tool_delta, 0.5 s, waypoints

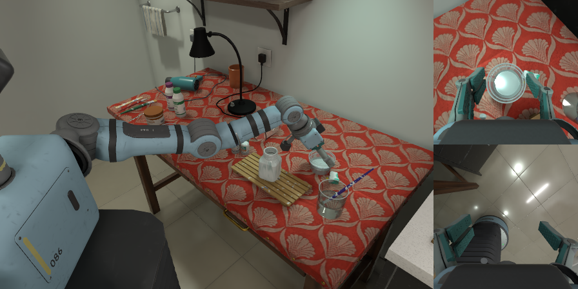R 142 584 82, 0 100 0, -7 0 -100, 120. L 292 584 720, 56 81 17, 19 7 -98, 80. Camera 651, -4 59 81, 100 7 0

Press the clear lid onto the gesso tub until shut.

L493501510500500500490
